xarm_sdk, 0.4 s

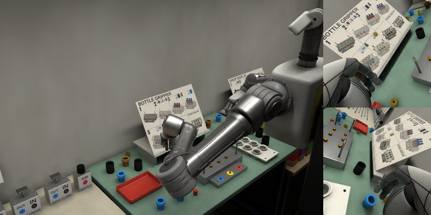R 587 -354 161, -1 1 -100, 41 91 1, 61, tips 13 14 134, 26 94 135, 6 87 135, -11 43 71. L 479 287 210, 0 0 -100, -87 50 0, 61, tips 13 -14 134, 26 -94 135, 6 -88 135, -11 -43 72. Base. Camera -430 1126 1016, 69 -59 -42, -66 -75 -1
right.set_servo_cartesian([587.4, -353.6, 161.0, 179.7, -0.7, 155.5])
right.set_gripper_position(496)
right.move_thumb(12.6, 13.9, 133.9)
right.move_index(25.6, 93.7, 135.2)
right.move_middle(6.4, 87.5, 135.3)
right.move_ring(-11.0, 43.3, 71.1)
left.set_servo_cartesian([478.6, 287.5, 209.7, -179.9, 0.0, -119.9])
left.set_gripper_position(498)
left.move_thumb(12.6, -13.9, 133.9)
left.move_index(25.6, -94.1, 135.3)
left.move_middle(6.4, -87.7, 135.3)
left.move_ring(-11.2, -43.4, 71.8)
base.move(0.0, 0.0, 0.0)

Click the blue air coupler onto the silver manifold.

right.set_servo_cartesian([667.4, -400.3, 114.2, 180.1, 0.1, 143.0])
right.set_gripper_position(284)
right.move_thumb(14.5, 26.8, 134.0)
right.move_index(25.6, 75.7, 135.3)
right.move_middle(6.4, 75.5, 135.3)
right.move_ring(-10.9, 43.4, 72.0)
left.set_servo_cartesian([433.7, 237.7, 130.5, -179.7, -0.3, -134.8])
left.set_gripper_position(286)
left.move_thumb(14.5, -26.9, 134.0)
left.move_index(25.5, -76.2, 135.4)
left.move_middle(6.4, -75.6, 135.4)
left.move_ring(-11.2, -43.4, 72.0)
